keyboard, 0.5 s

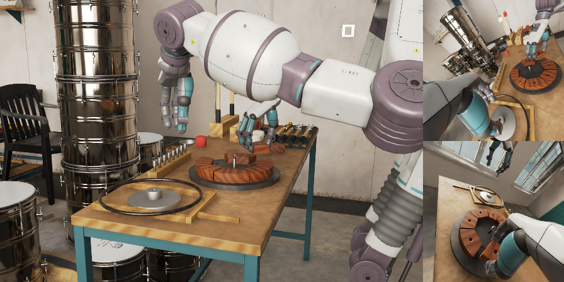R 156 301 1297, -1 100 1, -90 0 -44, 46, tips 21 26 153, 29 92 154, 5 93 154. L -80 175 972, 0 100 0, 33 0 -94, 50, tips 21 -23 153, 29 -93 154, 6 -93 154. Camera 390, 0 22 98, 100 -1 0

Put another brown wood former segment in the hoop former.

R> d5 f31 s7 q6 x15
